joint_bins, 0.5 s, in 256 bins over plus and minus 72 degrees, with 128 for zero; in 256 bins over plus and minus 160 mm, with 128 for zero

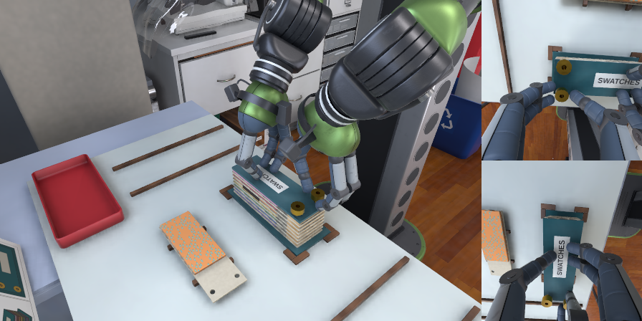R joints -46 15 58 -33 -44 -126, 461 117 94, 0 0 -100, -98 -18 0, 15, tips 0 -16 144, 12 15 146, -12 16 146. L joints 11 0 78 39 -88 73, 439 220 98, 1 0 -100, -2 -100 0, 21, tips 0 21 145, 12 -18 146, -12 -18 146. Torso joints 814. Base. Camera 749 465 446, -46 -66 -60, -81 59 -3

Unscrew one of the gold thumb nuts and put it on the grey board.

128 128 128 128 128 128 37 128 128 128 128 128 128 128 128 128 124 135 119 114 107 94 48 128 129 129 128 128 128 128 128 128 128 128 128 128
